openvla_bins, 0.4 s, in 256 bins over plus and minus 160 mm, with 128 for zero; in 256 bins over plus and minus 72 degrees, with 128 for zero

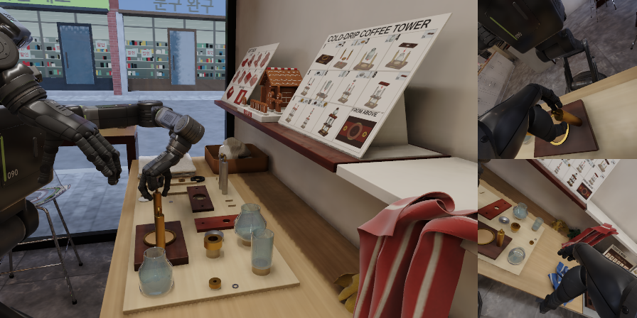R -280 30 560, -2 96 28, 99 -3 16, 96, tips 15 -12 123, 21 106 124, 4 106 125, -13 107 122, -28 104 102. L -251 107 977, -2 96 27, 87 -12 48, 30, tips 16 -24 124, 23 -69 125, 6 -69 125, -10 -39 64, -22 -40 58. Base. Camera 1281, 2 -96 -27

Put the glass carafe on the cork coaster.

128 128 128 128 128 128 255 128 128 128 128 128 128 128 128 128 128 128 128 128 128 128 129 96 119 128 128 128 79 128 128 128 129 127 128 128 128 128 128 127 129 128 129 129 128 128 128
